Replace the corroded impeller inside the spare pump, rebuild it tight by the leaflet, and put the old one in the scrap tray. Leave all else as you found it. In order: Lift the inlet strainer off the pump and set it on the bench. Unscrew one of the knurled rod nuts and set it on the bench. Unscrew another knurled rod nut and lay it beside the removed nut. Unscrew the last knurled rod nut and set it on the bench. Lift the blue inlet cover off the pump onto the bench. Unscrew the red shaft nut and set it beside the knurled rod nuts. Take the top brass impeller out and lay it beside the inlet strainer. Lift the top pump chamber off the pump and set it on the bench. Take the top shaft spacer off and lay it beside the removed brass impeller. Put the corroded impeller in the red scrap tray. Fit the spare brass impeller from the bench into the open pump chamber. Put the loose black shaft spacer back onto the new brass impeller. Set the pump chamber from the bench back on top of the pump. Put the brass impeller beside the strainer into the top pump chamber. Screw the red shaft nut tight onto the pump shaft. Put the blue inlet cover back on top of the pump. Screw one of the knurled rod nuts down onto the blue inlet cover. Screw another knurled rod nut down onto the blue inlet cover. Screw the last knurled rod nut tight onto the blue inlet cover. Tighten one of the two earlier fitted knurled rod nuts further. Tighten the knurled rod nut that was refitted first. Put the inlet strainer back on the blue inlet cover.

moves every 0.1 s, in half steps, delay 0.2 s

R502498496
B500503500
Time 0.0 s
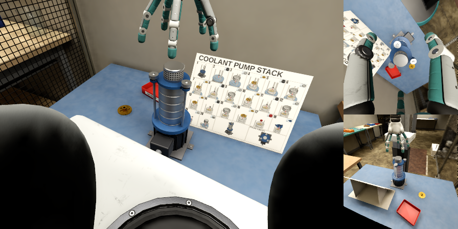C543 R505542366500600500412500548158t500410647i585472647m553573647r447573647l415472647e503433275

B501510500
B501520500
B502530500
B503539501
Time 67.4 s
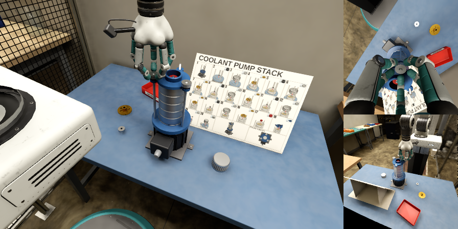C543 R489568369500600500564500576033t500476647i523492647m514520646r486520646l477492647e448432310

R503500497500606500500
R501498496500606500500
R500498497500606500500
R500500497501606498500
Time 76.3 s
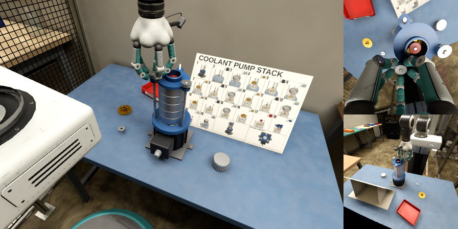C543 R489569369500600500473500404033t500476647i523493646m514520647r485519647l476492647e448433311

R501500498500490500500t500506500i496501501m496495500r504496500l506502500
R500500497500476500500t500506500i495501500m496495500r504495500l506502500
R500500497500458500500t500501499i498500499m499499499r501499499l506502499
R500500497500436500500t500506497i492502496m495492495r505494496l507503496
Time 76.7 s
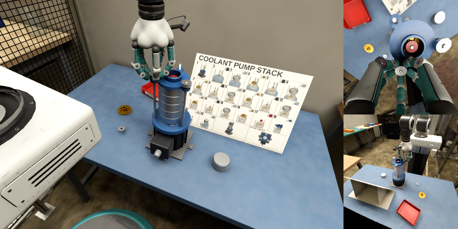C543 R489569369500600500464500407025t500480647i520494647m512517648r488517647l480494647e449433312

R500500497500416500500t500511494i486504492m491487491r509488492l513505492
R500500497500404500500t500515492i480505489m488482488r512484489l518507488
R500498497502398501500i481505489
R500498497502396501500
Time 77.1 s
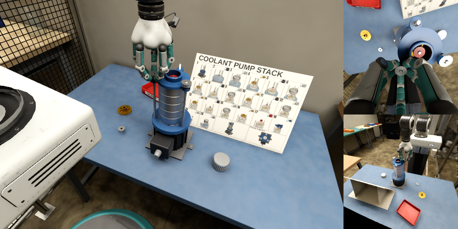C543 R489569369500600500509500400022t500481647i519495647m511516647r489515647l482494647e449433312

R501498498500394500500m489483489
R501498498500394500500
R501498498500394500500
R500498497502396501500
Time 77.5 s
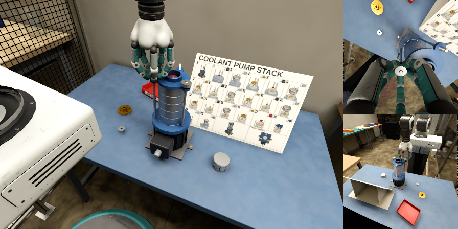C543 R489569369500600500576500435021t500482647i518495647m511516647r489515647l483494647e449433312

R500498497502396501500
R501498498500394500500
R501498498500394500500
R500498497500394500500i482504490m490483489r513486490
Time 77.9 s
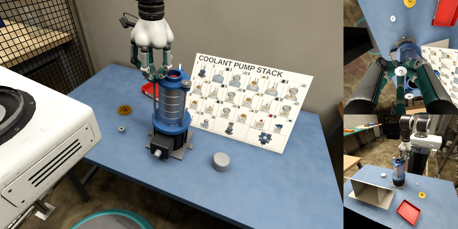C543 R489569369500600500600500508021t500482647i518495647m510516647r489515647l483494647e449433312

R500498497500394500500
R501498498500396500500
R501498498500396500500
R500498497500394500500
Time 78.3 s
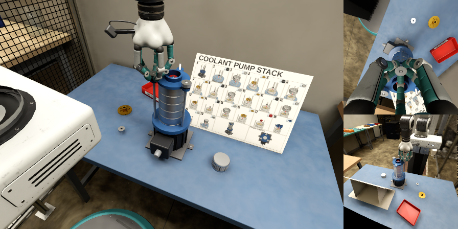C543 R489569369500600500564500577021t500482647i518495647m511516647r489515647l483494647e448433312

R500498497500394500500m490483489l517508490
R500498497500394500500
R500498497500396500500
R500498497500396500500
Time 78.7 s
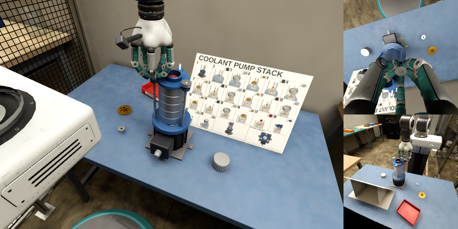C543 R489569369500600500500500600021t500482647i518495647m511515647r489515647l483494647e448433312

R500498497500394500500
R500498497500394500500
R500498497500396500500
R500498497500396500500
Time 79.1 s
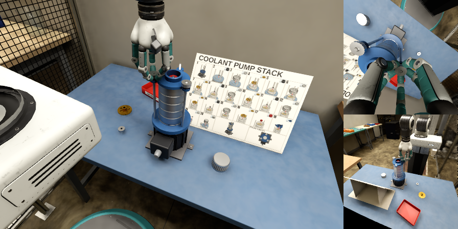C543 R489569369500600500422500563021t500482647i518495647m511515647r489515647l483495647e448433311

R500498497500394500500
R500498497500398500500
R500498497500408500500
R500498497500422500500t500508496i489503494m494489494r507491494l511504494
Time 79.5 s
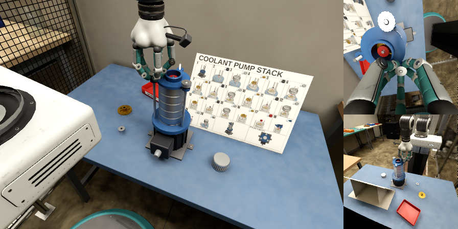C543 R489569369500600500401500489021t500482647i518495647m511515647r489515647l483495647e448433312

R500498497500444500500t500501499i498501499m499498499r501498499l502501499
R500498497500466500500t500499500i501500500m500501500r500501500l499500500
R500498497502484501500r500501500
Rt500500499m501500500r500501500l499500500
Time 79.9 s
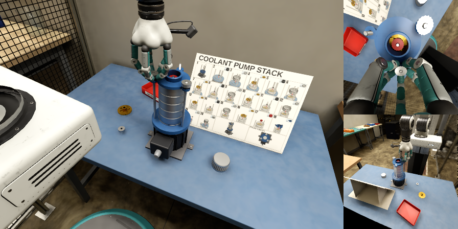C543 R489569369500600500423500437022t500481647i519494647m511516647r489515647l482494647e448433312

Rt500499500i500499500m501500500
Rt500496499i503498499m503503499r498503499l496499499
Rt500495499i505498499r498504499l496499499
R501498498500506500500t500497500r498503500
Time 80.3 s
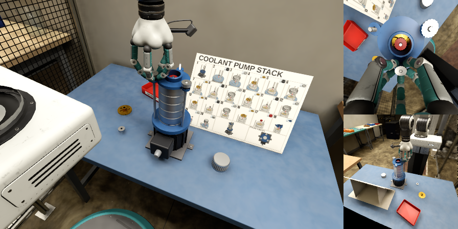C543 R489569369499600500427500431026t500479647i520494647m512517647r488517647l480493647e448433311

R501494498500520500500i501499500
R501492498500538500500
R500494497500560500500
R500496497500582500500
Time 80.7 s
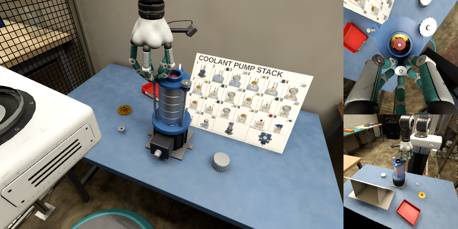C543 R489569369499600500425500434033t500475646i524492646m514520646r486520646l477493646e448433311

R500498497500596500500
R501498498500602500500
R501498498500604500500
R500496497500606500500
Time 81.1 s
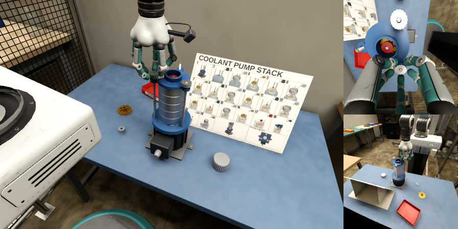C543 R489568369500600500401500488033t500475647i523492646m515520646r486520647l477492646e448433311

R500498497500606500500
R500498497500606500500
R501498498500606500500
R501498498500606500500
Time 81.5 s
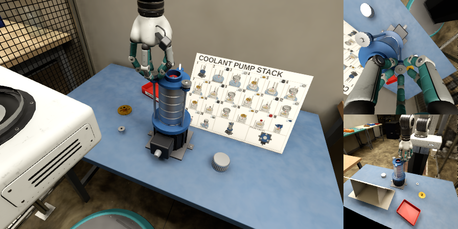C543 R489568369500600500416500555033t500475647i523492646m515520646r486520647l477492646e448432310

R501500498499606502500
R500500497499604502500
R500498497500604500500
R500498497500606500500
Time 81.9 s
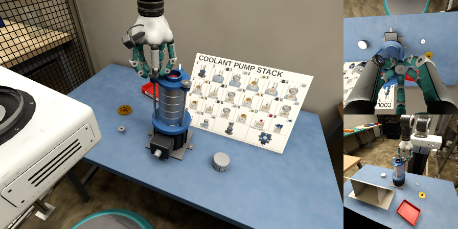C543 R489568369500600500481500598033t500475647i523492646m515520646r486520647l477492646e448432311

R500498497500606500500
R503500497500606500500
R501500498500606500500
R500498497500606500500
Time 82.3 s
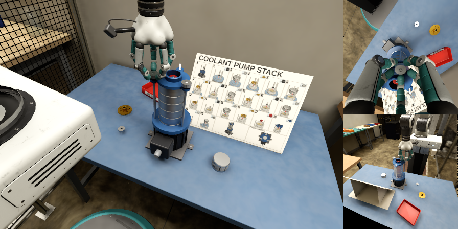C543 R489568369500600500564500577033t500475647i523492646m515520646r486520647l477492646e448432311

R500498497501606498500
R500498497501606498500
R500498497500604500500
R501498498502604501500
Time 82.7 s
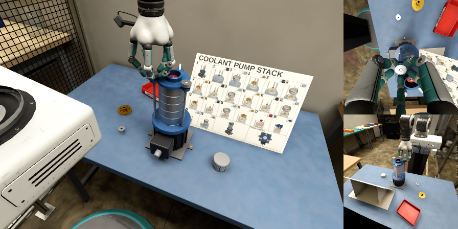C543 R489568369500600500598500518033t500475647i523492646m515520646r486520647l477492646e448432311

R501500498500606500500
R500500497500606500500
R500500497500606500500
R500500497500606500500
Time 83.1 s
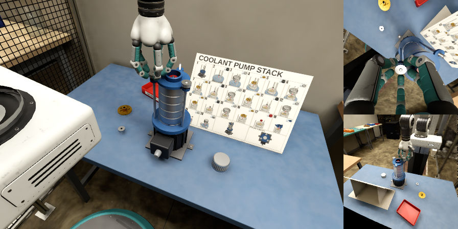C543 R489568369500600500575500434033t500475647i523492646m515520646r486520647l477492646e448432311

R501500498500602500500
R501500498500594500500
R501502498500580500500
R500504497500558500500
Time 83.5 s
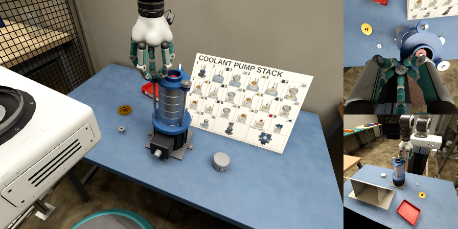C543 R489568369500600500507500400033t500475647i523492646m515520646r486520647l477492646e448433311

R500504497500536500500t500503500i499501500m499498500r501497500l502500500
R500502497500512500500t500506500i496502500m497496500r503495500l504501500
R501500498501494498500
R501500498501480498500t500506500i496501500m497496500r504495500l504502500
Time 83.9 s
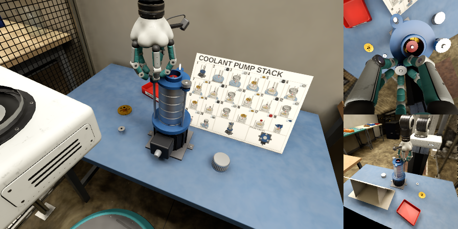C543 R489569369500600500462500408033t500476647i523492646m515520646r486520647l477492646e448433311

R500498497500464500500t500501499i496501500m497496500r501499499l504502500
R500498497500442500500t500500499i501500500m500500499l504502500
R500500497500422500500t500504498i498500499m498498498r503497498l501500499
R501500498500408500500t500509496i491502495m495492495r507491495l508502495
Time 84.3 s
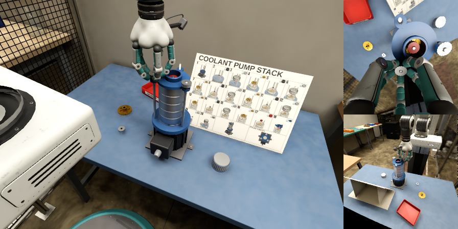C543 R489569369500600500475500403024t500480648i520494647m512517647r488516648l481494647e448433311

R501498498500400500500t500513494i484504492m491486492r511486492l514505492
R501498498500396500500t500515493i481505490m489483490r512484489l517506490
R501498498500394500500i483505490r512484489
R501498498500394500500m490484490
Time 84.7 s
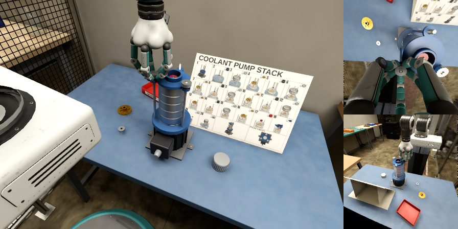C543 R489569369500600500540500408022t500481647i519494646m511516646r489515647l482494646e448433311

R501498498502394501500
R501498498502396501500
R501498498500396500500
R501498498500394500500
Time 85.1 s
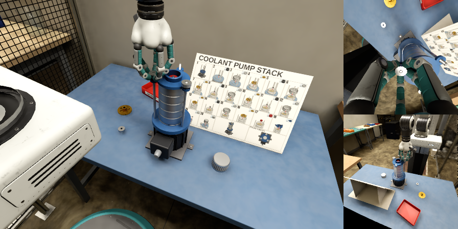C543 R489569369500600500589500455021t500482647i518495646m510516646r488515647l483494646e448433311

R501498498500394500500
R501498498500394500500
R501498498500394500500i483504491m491483490l516507491
R501498498500396500500
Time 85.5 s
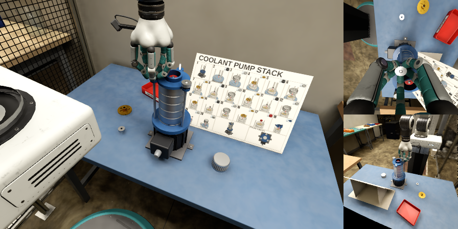C543 R489569369500600500591500541021t500482647i518495646m510516646r488515647l483494646e448433311

R500498497500396500500
R500498497500394500500
R498498499500394500500
R498498499500396500500
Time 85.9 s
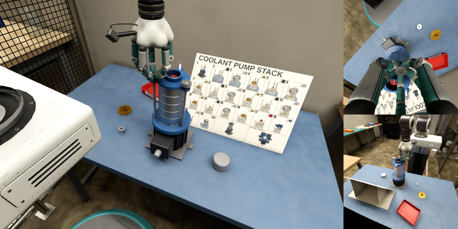C543 R489569369500600500535500594021t500482647i518494646m511515647r489515647l483494646e448433311

R500498497500396500500
R500498497500394500500
R500498497500394500500
R500498497500394500500
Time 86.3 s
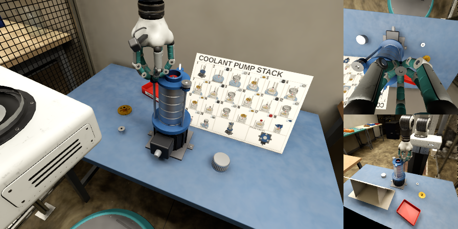C543 R489569369500600500458500591021t500482647i518494646m511515647r489515647l483494646e448433311

R500498497500396500500
R500498497502396501500
R500498497502394501500i483505490r512485490l516506490
R500498497500396500500
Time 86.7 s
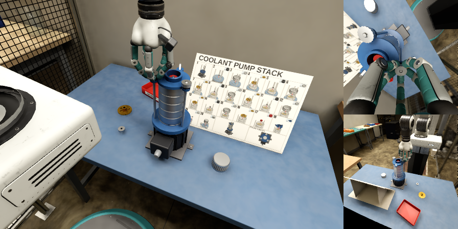C543 R489569369500600500410500543021t500482647i518494646m511515647r489515647l483494646e448433311

R500498497500404500500
R500498497500416500500t500511495i487504493m493488493r509488493l512505493
R500498497500438500500t500504498i495501498m497496498r503496498l504502498
R500498497500460500500t500499500i501500500m500501500r499500500l499500500
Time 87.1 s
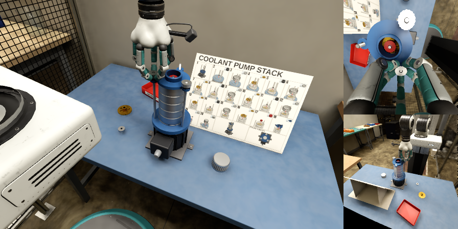C543 R489569369500600500409500460021t500482647i518494646m511515647r489515647l483494646e448433311

R500498497500480500500
Rt500499500m501500500r500501500l499500500
Ri500499499m501500499r500501499
Rt500497499i502499499m502502499r499503499l497499499
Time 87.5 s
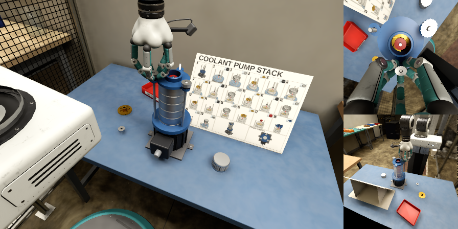C543 R489569369500600500427500432024t500480648i520494647m512517647r488516647l481494647e448433311

Rt500495499i505498499m503504499r497504499l495499499
R500498497502504501500i505498500m502503500r498503500l495499500
R500496497502516501500t500498500i502499501l498499501
R503494497501534498500l500500501
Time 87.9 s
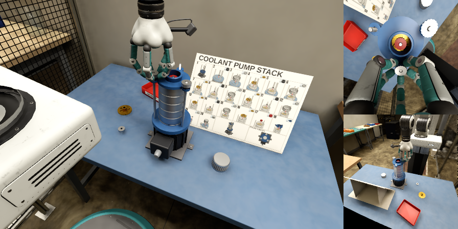C543 R489569369500600500427500432031t500476647i523493646m514519646r486519646l478493646e448433311

R503496497500554500500t500501500
R500496497500574500500
R501496498500590500500
R501496498500598500500
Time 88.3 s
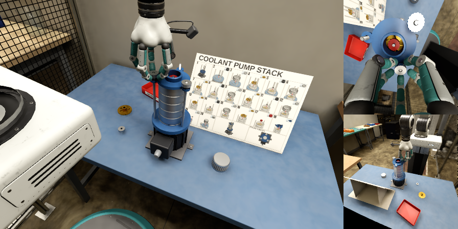C543 R489568369499600500409500458033t500475647i524492647m515520646r486520647l477492647e448433311

R501498498500602500500
R500498497500602500500
R500498497500602500500
R500498497500602500500
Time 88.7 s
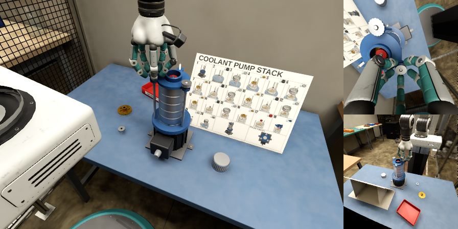C543 R489568369500600500405500530033t500476647i524492647m515520646r486520647l477493647e448432310

R500498500500602500500
R501500498500602500500
R500500497500602500500
R500498497500602500500
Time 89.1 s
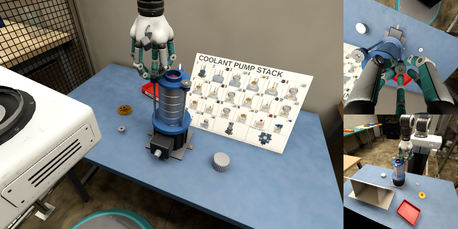C543 R489568369500600500452500588033t500476647i524492647m515520646r486520647l477493647e448432310

R501498498502602501500
R501498498502604501500
R500500497500604500500
R500500497500598500500
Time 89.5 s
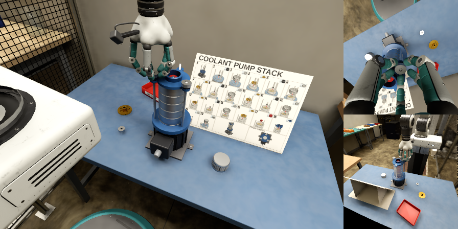C543 R489568369500600500527500596033t500476647i524492647m515520646r486520647l477493647e448432310

R500500497500588500500
R501500498500572500500
R501502498500552500500
R500504497502530501500t500503500i497501500m499498500r502498500l503501500
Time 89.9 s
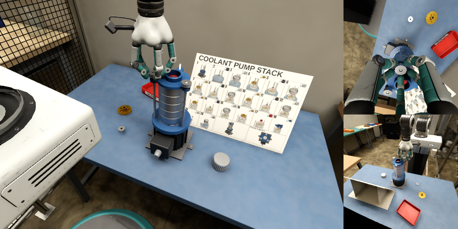C543 R489568369500600500579500562033t500476647i524492647m515520646r486520647l477493647e448432310

Rt500505500i495502500m497496500r503496500l505502500
R501500498500492500500t500505500i495502500r503496500
R501498498500478500500t500505500i495502500m497496500r503496500l505502500
R501498498500466500500t500500499i495502500m497496500r500500499l501500500
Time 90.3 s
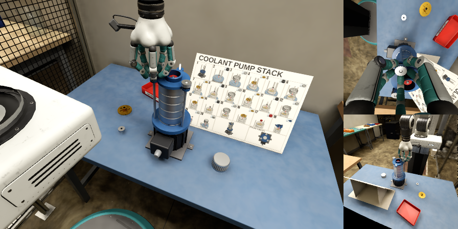C543 R489569369500600500592500540027t500479647i521493647m513518647r487518647l480494647e448433311

R501500498500446500500t500503498i496501498m498497498r503496497l505501497
R500500497500426500500t500508496i490503494m495492495r507491494l511504494
R500498497500412500500t500511495i486503492m493489493r509488493l515506492
R500498497500402500500t500511494i485503491m492488492r510487492l516507491
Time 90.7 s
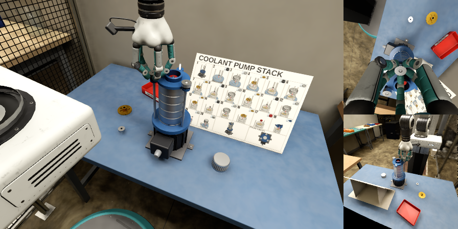C543 R489569369500600500573500568024t500480646i519495647m511516647r488516646l481493647e448433311

R501498498500398500500t500512494i483503490m491486491r510486491l517507490
R501498498500398500500r511486491
R501496498502398501500t500512494i483503490m491486491
R500496497502398501500
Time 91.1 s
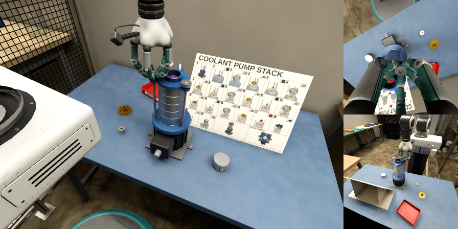C543 R489569369500600500519500598021t500482646i518495646m511516646r489515646l482494646e448433311

R500498497500400500500
R500498497501398498500
R500498497500398500500
R501498498500398500500
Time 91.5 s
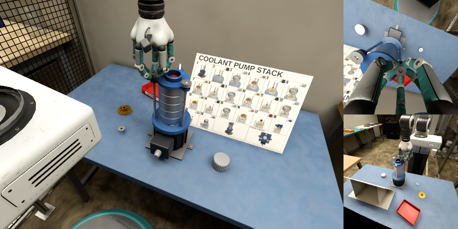C543 R489569369500600500438500578021t500481646i518495646m511515646r489515646l482494646e448433311

R501498498500398500500
R500498497500398500500
R500498497500398500500
R500498497500404500500i483503490r509486491l517508490
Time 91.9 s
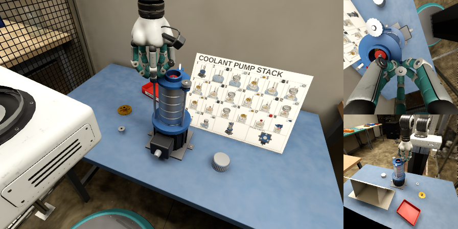C543 R489569369500600500401500513021t500482646i518495646m511515646r489515646l482494646e448433311

R500498497500414500500
R501498498500428500500
R501498498502448501500
R500496497502468501500
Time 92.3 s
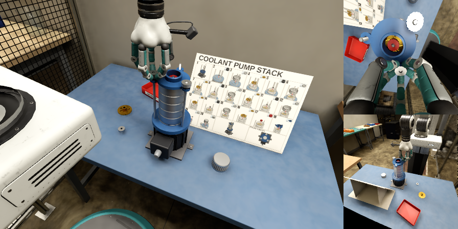C543 R489569369500600500415500448021t500482646i517494646m511515646r489515646l482495646e448433311

R500494497500486500500
R500492497t500509495i487501493m493490493r506489493l513505492
Rt500508496i488501494m494491494r506490494l512505493
hold
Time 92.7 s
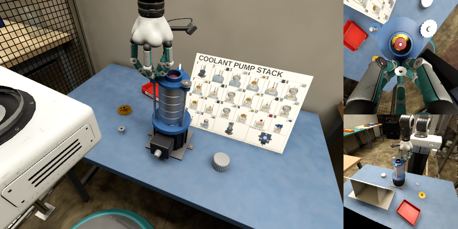C543 R489568369500600500428500431021t500482646i518494646m511515646r489515646l482495646e448433311

hold
R500486497
R500474497
R500464497500504500500
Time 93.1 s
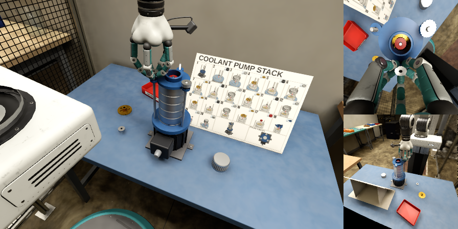C543 R489567369500600500427500431022t500481646i518494646m511515646r489515646l482494646e448432310

R496462499500508500500
R479464506500524500500
R457470513500540500500r505490495
R428488519500548500500t500509495i487502493m493490494r505489494l514505492
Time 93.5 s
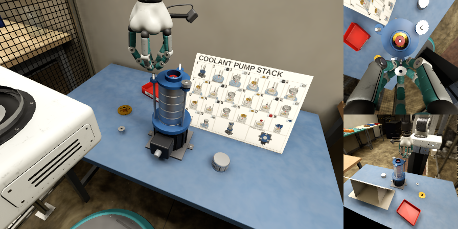C543 R488560369500600500424500435022t500481646i518494646m511515646r489515646l482494646e444431306

R406504527500550500500t500511495i485503492m492489493r506487493l515506491
R397510530502552501500t500512494i483503491m491487492r508486492l517506490
R397512530502552501500i483503490m490487491r509485491l518507489
R399518529500554503500t500512493
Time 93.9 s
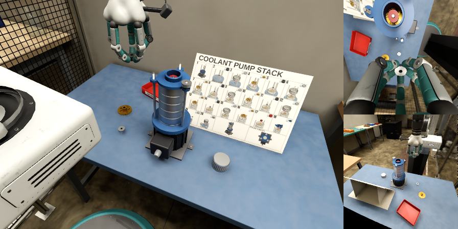C543 R471558375501600500406501466021t500481646i518494646m511515646r489515646l482494646e440431303

R402526531500558503500r508486491
R409542529502564501500
R417560526502566501500
R433578519502566501500
